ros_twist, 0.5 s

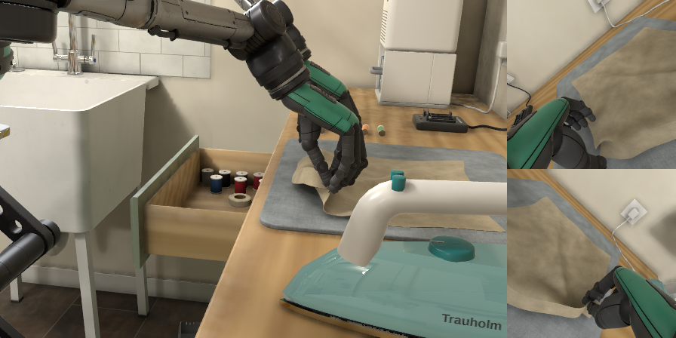R 607 19 226, 1 0 -100, 100 9 1, 0, tips 11 49 121, 23 55 127, 5 62 124, -13 55 123, -28 54 109. L 596 264 223, 0 0 -100, -100 -5 -1, 57, tips 12 -11 126, 23 -82 125, 3 -83 125, -12 -83 121, -28 -85 109. Camera 607 -720 471, -13 94 -31, 99 15 3

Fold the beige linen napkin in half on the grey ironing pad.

right_twist: {linear: {x: 0.000, y: 0.000, z: 0.000}, angular: {x: 0.00, y: 0.00, z: 0.00}}
right_gripper: {position: 0.000}
right_thumb: {thumb_x: 0.000, thumb_y: 0.000, thumb_z: 0.000}
right_index: {index_x: 0.000, index_y: 0.000, index_z: 0.000}
right_middle: {middle_x: 0.000, middle_y: 0.000, middle_z: 0.000}
right_ring: {ring_x: 0.000, ring_y: 0.000, ring_z: 0.000}
right_little: {little_x: 0.000, little_y: 0.000, little_z: 0.000}
left_twist: {linear: {x: -0.008, y: -0.020, z: -0.005}, angular: {x: 0.00, y: 0.00, z: -0.04}}
left_gripper: {position: 0.057}
left_thumb: {thumb_x: 0.003, thumb_y: 0.000, thumb_z: -0.002}
left_index: {index_x: -0.003, index_y: -0.001, index_z: 0.002}
left_middle: {middle_x: 0.002, middle_y: 0.000, middle_z: 0.001}
left_ring: {ring_x: 0.000, ring_y: 0.000, ring_z: 0.000}
left_little: {little_x: 0.000, little_y: 0.000, little_z: 0.000}
